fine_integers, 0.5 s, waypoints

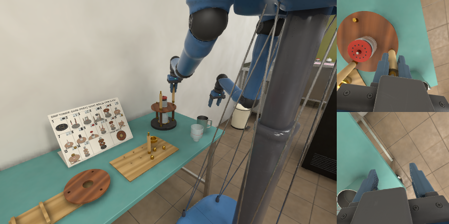R 447 -386 166, 25 -8 -97, -30 -95 0, 65. L 648 -135 277, 17 -8 -98, -39 -92 0, 19. Base. Camera -312 683 662, 71 -57 -41, -62 -78 1
44719,-38566,16610,30362,-4640,4018,6480,64797,-13497,27704,30270,-6062,2885,1883,0,0,0

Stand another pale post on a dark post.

44751,-38487,16637,30364,-4640,4019,6480,64771,-13582,26242,30298,-6105,3009,0,1,-4,0
